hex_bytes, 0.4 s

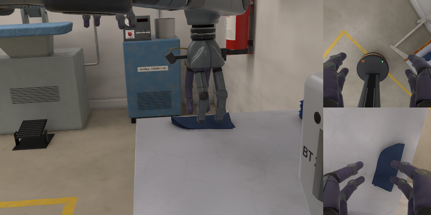R 95 281 790, 0 100 -6, -19 6 98, 68, tips 22 -43 176, 22 44 176, -22 44 176, -22 -44 176. L -176 77 1107, 0 100 0, 75 0 -66, 151, tips 22 88 176, 22 -88 176, -22 -88 176, -22 88 176. Camera 330, -1 32 95, 100 4 0

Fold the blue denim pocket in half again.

8308267CC7D57F04938A8800800800800800800800800800800800800800800800800800800000800800800800800800800800800800800800
